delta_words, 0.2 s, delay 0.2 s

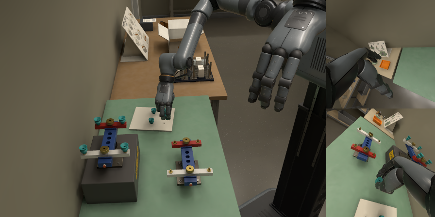R -11 744 1003, 1 100 0, -30 0 -95, 11, tips 16 32 123, 25 60 125, 6 61 124, -13 41 57. L 192 287 471, 0 100 -1, 65 0 76, 96, tips 17 13 122, 29 -106 123, 6 -107 125, -18 -107 121. Base. Camera 875, -2 58 82, 100 4 0

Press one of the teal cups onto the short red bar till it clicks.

R right 17 up 25 near 87 tipaway 0 close 11t502514496i499491497m500494497r500501499 L right 0 B500500500
